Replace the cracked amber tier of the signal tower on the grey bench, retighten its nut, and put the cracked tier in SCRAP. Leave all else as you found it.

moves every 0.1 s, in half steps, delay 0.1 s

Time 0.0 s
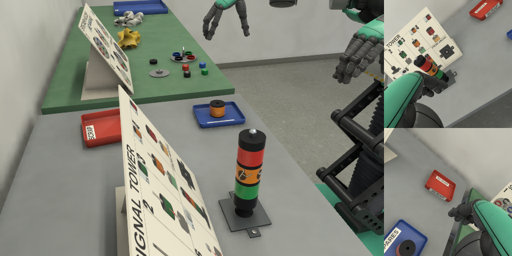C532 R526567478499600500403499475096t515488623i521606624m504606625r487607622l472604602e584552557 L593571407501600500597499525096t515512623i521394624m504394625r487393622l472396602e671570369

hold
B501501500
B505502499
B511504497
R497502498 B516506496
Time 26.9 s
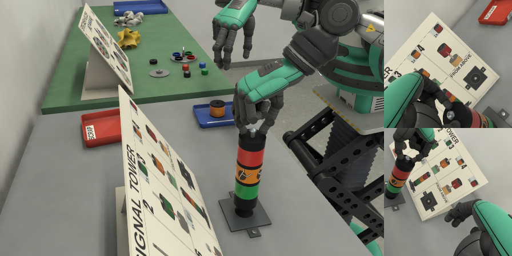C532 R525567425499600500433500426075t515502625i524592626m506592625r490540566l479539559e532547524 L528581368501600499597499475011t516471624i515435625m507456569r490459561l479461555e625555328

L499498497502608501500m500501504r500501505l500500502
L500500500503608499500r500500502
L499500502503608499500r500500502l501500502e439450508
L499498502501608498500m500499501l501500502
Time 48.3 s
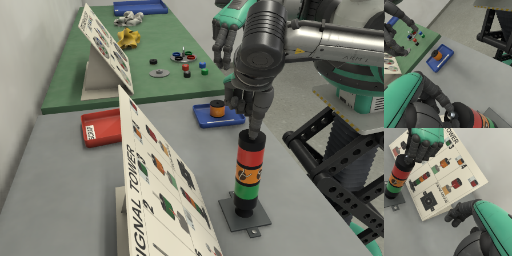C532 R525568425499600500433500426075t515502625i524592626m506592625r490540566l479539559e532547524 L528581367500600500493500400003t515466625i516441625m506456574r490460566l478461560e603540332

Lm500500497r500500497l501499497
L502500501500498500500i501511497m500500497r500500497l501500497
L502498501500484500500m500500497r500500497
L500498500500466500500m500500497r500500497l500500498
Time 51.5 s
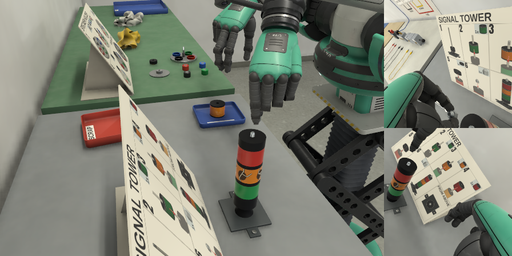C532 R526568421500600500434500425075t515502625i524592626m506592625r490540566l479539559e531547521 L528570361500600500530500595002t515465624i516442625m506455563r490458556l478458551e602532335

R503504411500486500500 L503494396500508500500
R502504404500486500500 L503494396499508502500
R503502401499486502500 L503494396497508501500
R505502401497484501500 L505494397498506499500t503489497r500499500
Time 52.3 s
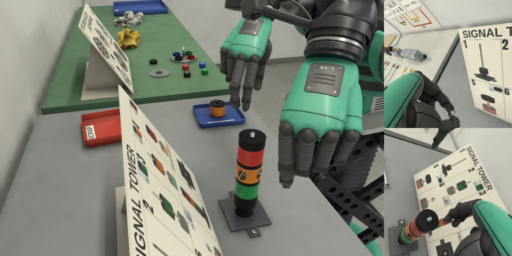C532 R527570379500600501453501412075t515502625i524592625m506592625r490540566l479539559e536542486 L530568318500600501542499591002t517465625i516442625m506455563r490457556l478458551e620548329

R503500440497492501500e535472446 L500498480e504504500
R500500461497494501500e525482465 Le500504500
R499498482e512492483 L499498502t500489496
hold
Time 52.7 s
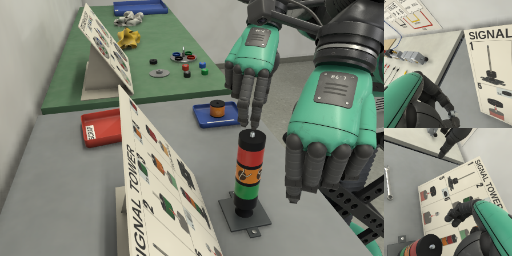C532 R528570367500600501459501409075t515502625i524592625m506592625r490540566l479539559e544536473 L530568314500600500543500590002t517465625i516442625m506455563r490457556l478458551e621549329

hold
hold
hold
hold
R497514501t500504500i500495500m500495500e499496502
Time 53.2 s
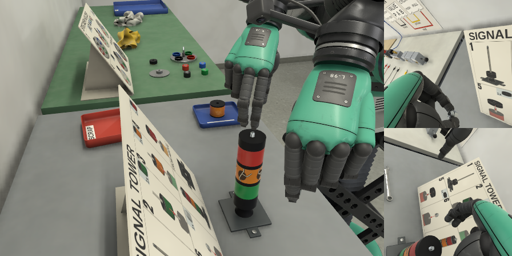C532 R528570367500600500459500409075t515502625i524592625m506592625r490540566l479539559e544536473 L530568314500600500543500590002t516465624i516442625m506455563r490457556l478458551e621549329

R497530501
R499546502m500495500
R499558502t500504500i500495500m500495500
R500552500
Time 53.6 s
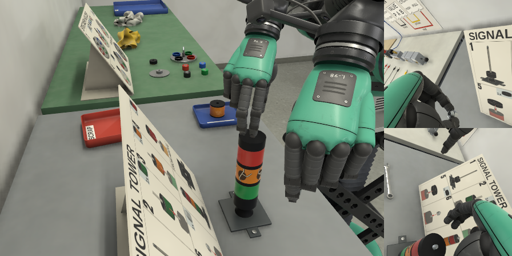C532 R528576367500600500459500409067t515505625i524587625m506587625r490540566l479539559e543537474 L530568314500600500543500590002t516465624i516442625m506455563r490457556l478458551e621549329

R500538500t500504500
R500520500m500498500r500500499
Rt500513499i499493500m500493499r500500498l500500498
Rt500501500i500499500m500499500r500500499l500500501
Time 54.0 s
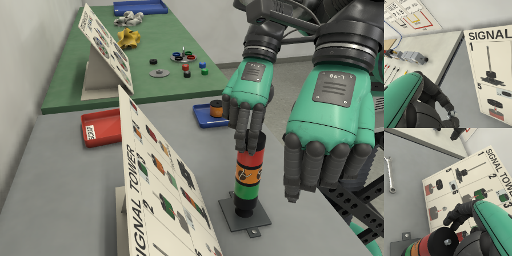C532 R527585367500600500459500409058t515510625i524583626m506583625r490540566l479539559e542541475 L530568314500600500543500590002t516465624i516442625m506455563r490457556l478458551e621549329

Ri500501500m500502500l500500501
Rr500500501
hold
Rt500505500i500495500m500495500
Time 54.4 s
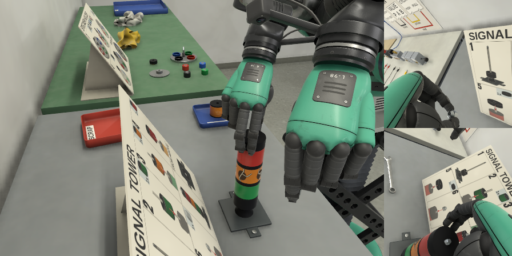C532 R527585367500600500459500409057t515511625i524583626m506583625r490540566l479539560e542541475 L530568314500600500543500590002t516465624i516442625m506455563r490457556l478458551e621549329

Rt500505500i500495500m500495500
Rt500505500m500495500
Rt500505500i500495500m500495500 Lt499489497
Ri500495500m500495500
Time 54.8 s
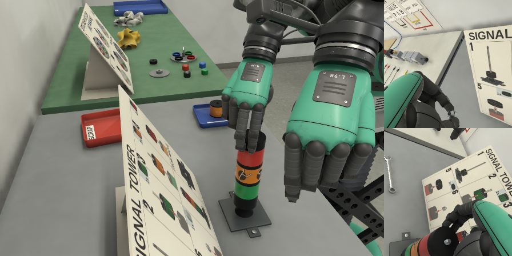C532 R527585367500600500458500409048t515515625i524578626m506578625r490540566l479539560e542541475 L530568314500600500543500590002t516465624i516442625m506455563r490457556l478458551e621549329

Rt500499500i500495500m500495500
Rt500503499i500499499m500499499
Rt500510498i500497499m500498499r500501498l500500498
Rt501516497i499495499m500495498r500500497
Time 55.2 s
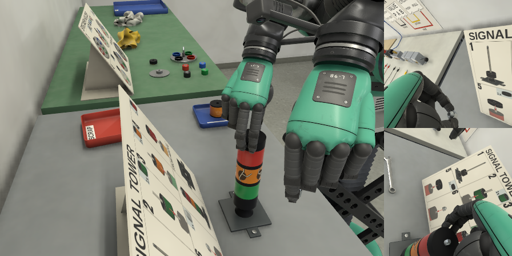C532 R527585367500600500459500409045t515515624i524575625m506575625r490540566l479539560e542541475 L530568314500600500543500590002t514465624i516442625m506455563r490457556l478458551e621549329

Rt501515498i499494500l501500497
R501490503t501514498i499492499m500492498r500500497l501501497 Lt502489496
R500474500r500500497
R499454508r500500497l501500498
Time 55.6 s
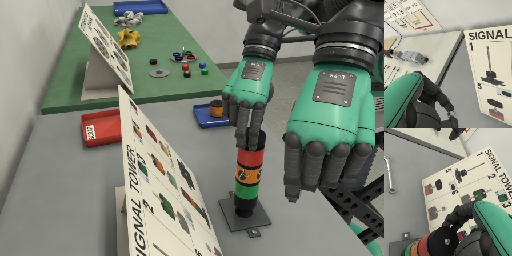C532 R527583367500600500459500409043t515518624i524576626m506576625r490540562l479540556e542540475 L530568314500600500543500590002t514465624i516442625m506455563r490457556l478458551e621549329

R497436525500504500500t501514498r500500497l500500498
R495442555500508500500
R492468586500510500500r500501497l500500498
R488496604500512500500
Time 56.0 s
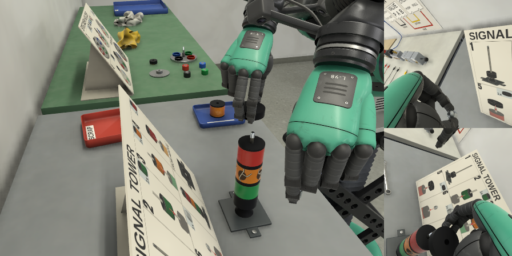C532 R527572375500600499455499411043t516518624i524575625m506576625r490540559l479540554e541535480 L530568314500600500543500590002t514465624i516442625m506455563r490457556l478458551e621549329

R487518606503514499500l500501498
R488542594503512499500
R493570574501510498500r499501499
R497592549501506498500
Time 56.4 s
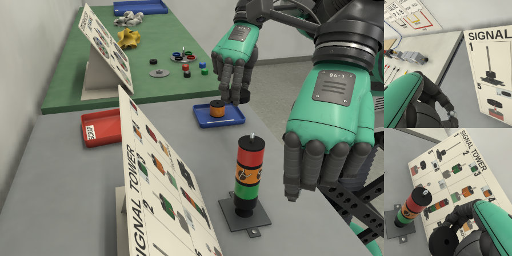C532 R523580398499600499446499416043t516518624i524575625m506575625r490541557l479541552e534535505 L530568314500600500543500590002t514465624i516442625m506455563r490457556l478458551e621549329

R499604526503504499500r499501499l500501499
R500608511
R500608504
R501608503r500501499
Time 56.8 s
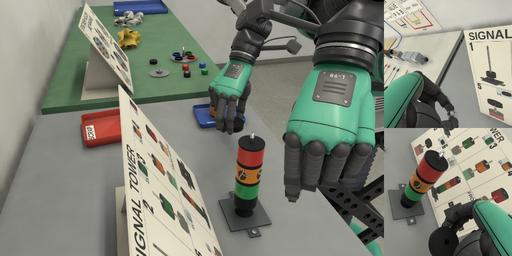C532 R523601402500600500444500417043t516518624i524575625m506575625r490542556l478542551e532541507 L530568314500600500543500590002t514465624i516442625m506455563r490457556l478458551e621549329

R502608501e494544489
R502600501
R502586501
R500564500
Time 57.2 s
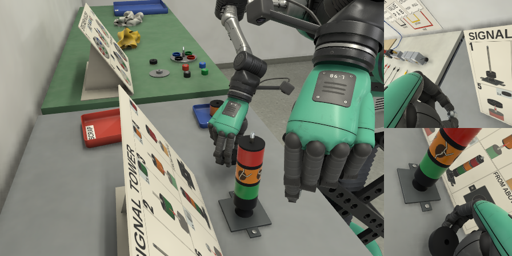C532 R523623402500600501445501417043t516518624i524575625m506575625r490543556l478542551e530551505 L530568314500600500543500590002t514465624i516442625m506455563r490457556l478458551e621549329

R500544500
R502524501
hold
hold
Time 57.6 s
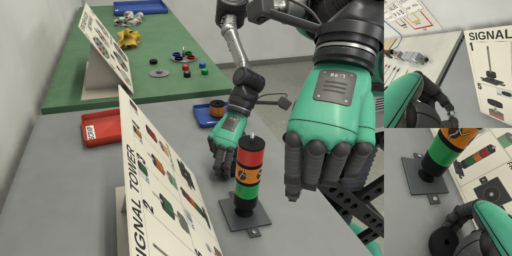C532 R523631402500600500444500417042t515517624i524575625m506575625r490543556l478542551e530557504 L530567314500600500543500590002t514465624i516442625m506455563r490457556l478458551e621549329

Lt503489497
hold
Rt500507499i500497499m500497499
R501508503t499500500i500500501m500499500
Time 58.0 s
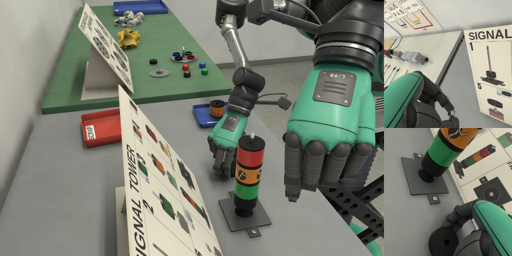C532 R523631402500600500444500417043t515517624i524575625m506575625r490543556l478542551e530557504 L530568314500600500543500590002t516465624i516442625m506455563r490457556l478458551e621549329

R501506503t500499500i500501500m500501500
R501504503t500498500i500502500m500502500
R500496500t500499500i500503500m500502500
R500482500t500497500i500504500m500503500
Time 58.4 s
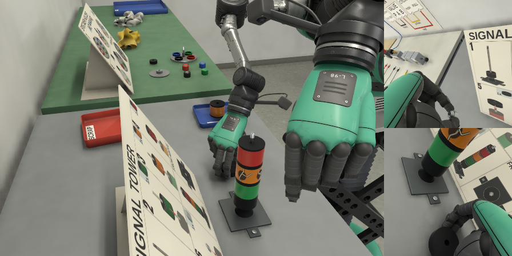C532 R523631402500600500444500417046t515515624i524576625m506577625r490543556l478542551e530557504 L530568314500600500543500590002t516465624i516442625m506455563r490457556l478458551e621549329

R500456500t500492500i500509500m500508500r500500503l500499503
R501430503t500487500i500513500m500513500r500499503 Lt500489496
R500412500m500512500r500498507l501498506
R500402500r500499504l500499503
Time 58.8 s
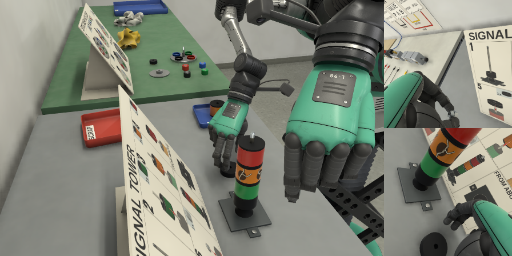C532 R523617402500600500444500417070t515504624i524589625m506589625r490541559l478540554e531550506 L530567314500600500543500590002t516465624i516442625m506455563r490457556l478458551e621549329

R500398500i500502500r500499503l500500503
R500398500r500500502l500500502
R498400499r500500502
R498400499r500500502
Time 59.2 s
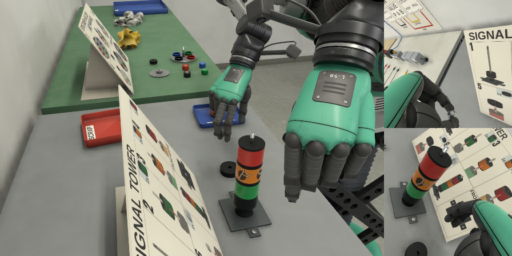C532 R523598402500600500444500417075t515502624i524591625m506592625r490541563l478540558e532542507 L530568314500600500543500590002t515465624i516442625m506455563r490457556l478458551e621549329

R501400492r500500502l501500501
R503402479500496500500r500500502
R504414458500494500500
R507434435500492500500l500499501
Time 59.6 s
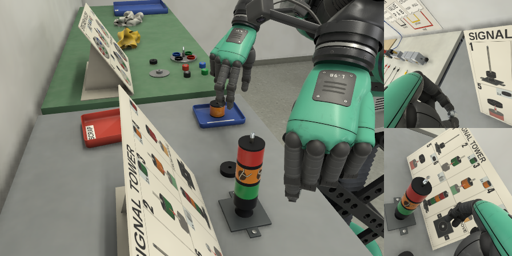C532 R524574397500600500446500416075t515501624i524591625m506592625r490541565l479540559e535532503 L530567314500600500543500590002t515465624i516442625m506455563r490457556l478458551e621549329

R510458415500488500500
R511482404500486500500
R512496405498488499500
R512504411497490501500
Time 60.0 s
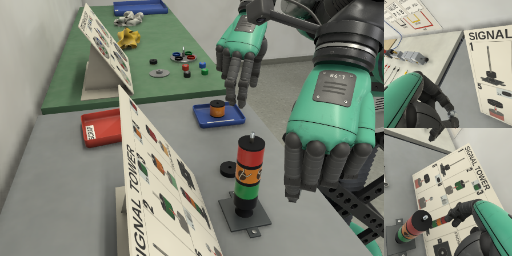C532 R526568378501600501455501411075t515501624i524591625m506592625r490541566l478539560e540532483 L530568314500600500543500590002t515465624i516442625m506455563r490457556l478458551e621549329

R507512431499492502500
R505522460499494502500
R500522485
R499512497497500501500
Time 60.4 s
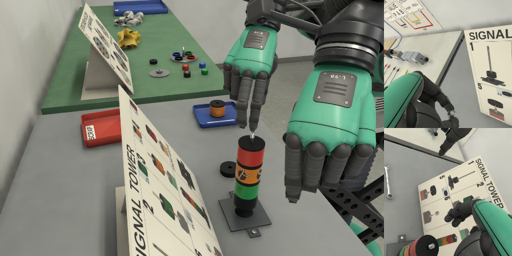C532 R528572368500600501459501409075t515502624i524591625m506592625r490541566l478539560e544535474 L530568314500600500543500590002t515465624i516442625m506455563r490457556l478458551e621549329

hold
hold
hold
R500510500t500506500i500495500m500495500
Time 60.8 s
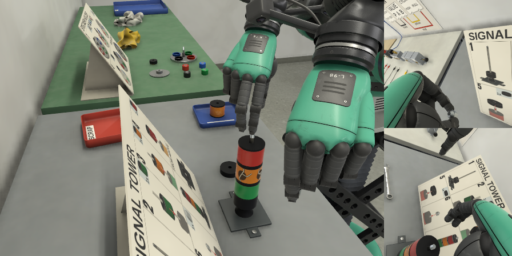C532 R527572367500600500459500409075t515502624i524591625m506592625r490541566l478539560e544536474 L530568314500600500543500590002t515465624i516442625m506455563r490457556l478458551e621549329

R500522500
R499538502i500495500m500495500
R499550502t500505500i500496500m500495500
R500552500t500505500m500498500
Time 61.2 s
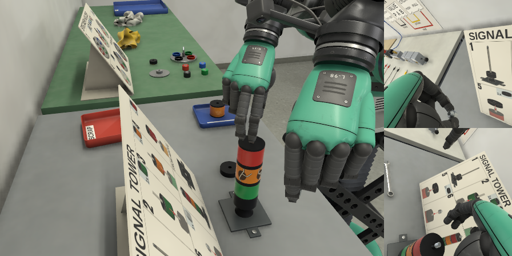C532 R527579367500600500459500409064t515507624i524586625m506587625r490541566l478539560e543538474 L530568314500600500543500590002t515465624i516442625m506455563r490457556l478458551e621549329

R500546500t500502500m500498500
R500538500t500503500i500498500m500498500
R500526500t500499500i500499500m500499500
R500514500t500499500
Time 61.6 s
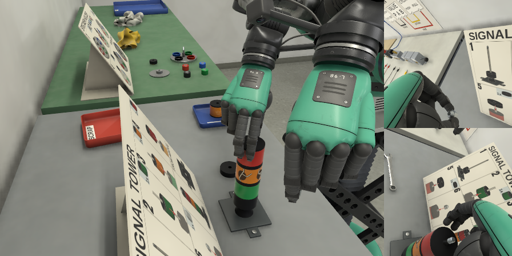C532 R527588367500600500459500409058t515511624i524583625m506584625r490541566l478539560e541542475 L530568314500600500543500590002t515465624i516442625m506455563r490457556l478458551e621549329

Rt500499500
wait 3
Rt500503500i500497500m500498500
Rt500505500i500495500m500495500
Rt500505500i500495500
Rt500505500i500495500m500495500
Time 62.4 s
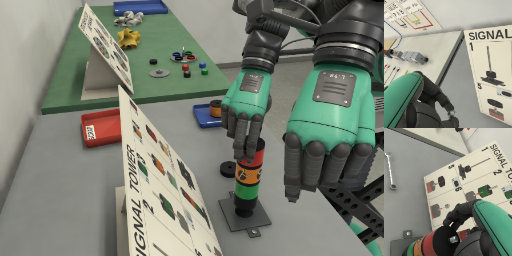C532 R527589367500600500459500409054t515512624i524581625m506582625r490541566l478539560e541543475 L530568314500600500543500590002t515465624i516442625m506455563r490457556l478458551e621549329

Rt500504500i500495500m500495500
Rt500504500i500495500m500495500
Rt500499500i499500500m500496500
Rt500503500i500499500m500499500
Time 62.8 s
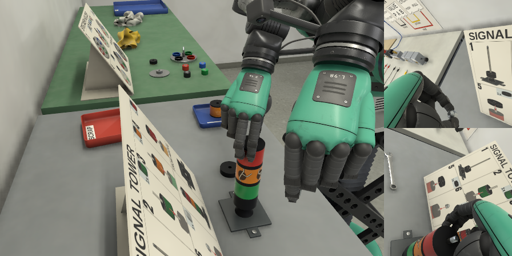C532 R527589367500600500459500409045t515515624i524576625m506576625r490541566l478539560e541543475 L530568314500600500543500590002t515465624i516442625m506455563r490457556l478458551e621549329

Rt500509499i499497499m500498499r500500498l501501498
Rt501515498i500493499m500496499r500500497
R502496501t501515498i499493499m500494499l501501497
R502484501t501515498i499492499m500493499r500500497
R499466502i499491499m500492498r500500497l500500498
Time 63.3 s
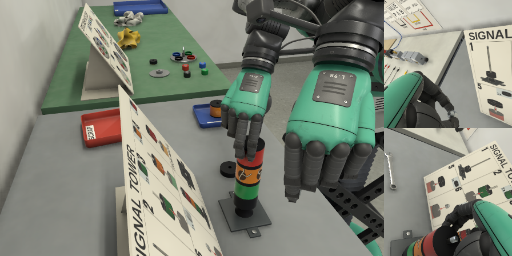C532 R527589367500600500459500409043t515517624i524576625m506576625r490541563l479540557e541542475 L530568314500600500543500590002t515465624i516442625m506455563r490457556l478458551e621549329

R499440502l500500498
R499418502r500500497l500500498
R499412517500502500500
R496420538500504500500r500501497l500501498
